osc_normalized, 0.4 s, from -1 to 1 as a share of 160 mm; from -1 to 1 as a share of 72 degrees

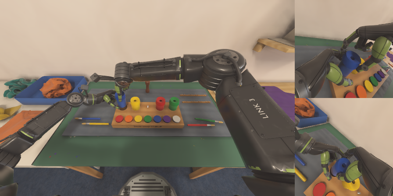R 505 157 150, -5 15 -99, 97 26 -1, 51, tips 16 14 125, 23 79 126, 6 80 125, -10 41 57, -21 41 52. L 505 159 101, -16 -85 -49, -98 18 1, 79, tips 15 1 125, 24 -93 126, 6 -93 126, -10 -40 66, -21 -39 60. Base. Head 0 45. Camera 104 2 532, 71 0 -71, 0 -100 0

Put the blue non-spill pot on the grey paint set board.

[0.000, 0.000, 0.000, 0.000, 0.000, 0.000, 0.25, -0.006, 0.034, -0.012, 0.001, -0.010, -0.001, 0.000, -0.013, -0.006, -0.006, 0.005, -0.002, -0.003, 0.005, -0.007, 0.000, 0.000, 0.000, 0.000, 0.000, 0.000, -0.21, 0.000, -0.068, 0.000, 0.000, 0.070, 0.000, 0.000, 0.076, 0.000, 0.000, 0.000, 0.000, 0.000, 0.000, 0.000, 0.000, 0.000, 0.000, 0.000, 0.000]
